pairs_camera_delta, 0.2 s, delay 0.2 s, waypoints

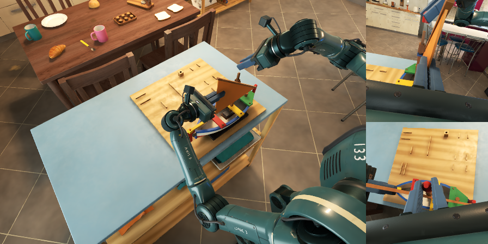R 206 -200 724, -54 14 83, 53 -71 47, 17. L 132 -101 739, 80 -47 37, 60 66 -45, 2. Base. Camera 820, -4 -57 -82

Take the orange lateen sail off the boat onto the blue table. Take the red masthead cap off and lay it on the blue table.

R: position x=+46 y=-43 z=+8 rotation rx=+0.0 ry=-0.1 rz=+0.0 grip=-17 | L: position x=-3 y=-26 z=-39 rotation rx=+0.2 ry=+0.0 rz=+0.0 grip=-2 | base forward=+0 left=+0 turn_left=+0.0
